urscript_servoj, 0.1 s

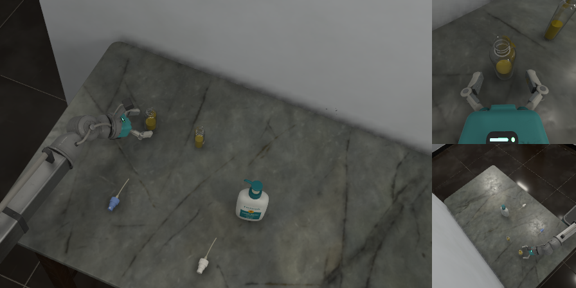R joints 6 163 161 -45 -41 -127, 986 -190 33, 70 -54 -47, -62 -79 0, 70. Torso joints 384. Camera 210 -633 1379, 50 15 -85, 38 -92 7
servoj([0.1046, 0.163, 0.161, -0.7858, -0.7227, -2.2116])
rq_move(1)
set_torso([0.384])

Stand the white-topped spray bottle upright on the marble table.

servoj([0.0921, 0.155, 0.153, -0.7935, -0.7319, -2.1991])
